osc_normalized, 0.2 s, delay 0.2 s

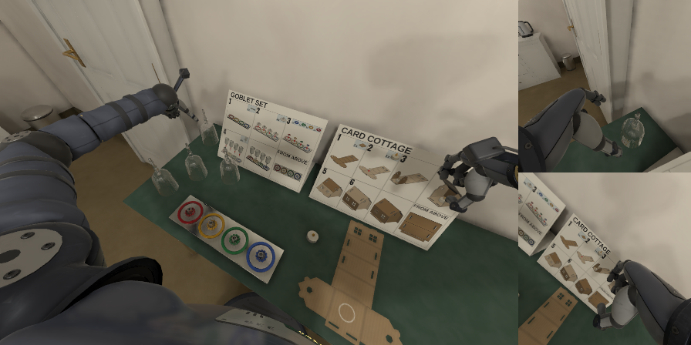R 461 -260 335, 0 0 -100, 100 0 0, 29, tips 16 17 107, 16 77 107, 6 44 74, -10 40 66, -21 39 60. L 657 538 208, 48 -14 -87, -29 -96 -1, 92, tips 15 7 124, 24 -100 125, 6 -101 126, -10 -40 66, -21 -39 60. Base. Head 20 51. Camera 122 26 672, 59 21 -78, 34 -94 0

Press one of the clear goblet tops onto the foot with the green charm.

[0.000, 0.000, 0.000, 0.000, 0.000, 0.000, 0.41, 0.000, 0.000, 0.000, 0.000, 0.000, 0.000, 0.000, 0.000, 0.000, 0.000, 0.000, 0.000, 0.000, 0.000, 0.000, 0.018, -0.010, -0.046, 0.000, 0.000, 0.000, -0.93, 0.000, 0.000, 0.000, 0.000, 0.000, 0.000, 0.000, 0.000, 0.000, 0.000, 0.000, 0.000, 0.000, 0.000, 0.000, 0.000, 0.000, 0.000, 0.000, 0.000]
